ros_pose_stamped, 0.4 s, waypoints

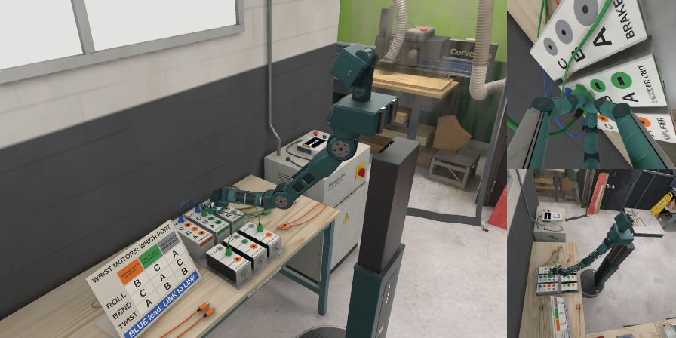R 680 102 166, 54 1 -84, -39 89 -24, 10, tips 0 -19 151, -2 -1 147, -16 10 151. Base. Camera -476 1187 1252, 56 -68 -48, -78 -63 -2
pose: {position: {x: 0.6796, y: 0.1023, z: 0.1661}, orientation: {x: -0.227, y: 0.933, z: -0.059, w: 0.274}}
gripper: {position: 0.0105}
thumb: {thumb_x: 0.0000, thumb_y: -0.0188, thumb_z: 0.1509}
index: {index_x: -0.0025, index_y: -0.0014, index_z: 0.1472}
middle: {middle_x: -0.0165, middle_y: 0.0095, middle_z: 0.1515}
base: {forward: 0.0000, left: 0.0000, turn_left: 0.000}

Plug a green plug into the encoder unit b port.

pose: {position: {x: 0.6796, y: 0.1023, z: 0.1661}, orientation: {x: -0.224, y: 0.932, z: -0.059, w: 0.279}}
gripper: {position: 0.0000}
thumb: {thumb_x: -0.0020, thumb_y: 0.0032, thumb_z: 0.1378}
index: {index_x: -0.0026, index_y: -0.0035, index_z: 0.1469}
middle: {middle_x: 0.0065, middle_y: -0.0145, middle_z: 0.1315}
base: {forward: -0.0002, left: 0.0000, turn_left: 0.000}
